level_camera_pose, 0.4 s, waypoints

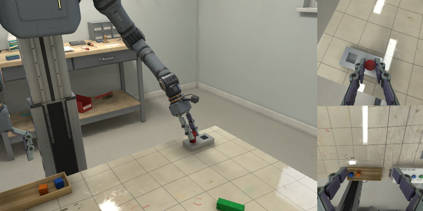R -380 368 545, 0 100 0, -86 0 -51, 106. L 116 543 991, 38 87 -32, -64 0 -77, 23. Camera 604, -2 39 92, 100 4 0
R405592386500600500414500449106 L529636498538587468436500423023

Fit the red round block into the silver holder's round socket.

L529638498538587468437500423000
